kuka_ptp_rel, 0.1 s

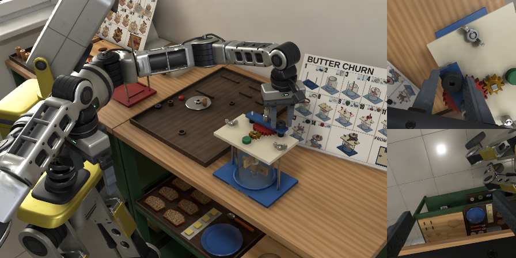R joints 117 57 -70 130 -49 110 -162, 250 -198 332, 0 0 -100, -91 41 0, 110. L joints 91 35 -74 64 84 -105 143, 559 266 212, -1 0 -100, -90 -43 1, 33. Torso joints 438. Base. Camera 756 -806 970, -33 75 -58, 93 35 -7

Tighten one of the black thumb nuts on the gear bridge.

R: PTP_REL {A1 -0.03, A2 0.04, A3 -0.01, A4 -0.01, A5 -0.03, A6 0.01, A7 -0.05}
L: PTP_REL {A1 0.00, A2 -0.04, A3 -0.01, A4 -0.05, A5 -0.01, A6 0.00, A7 -0.01}
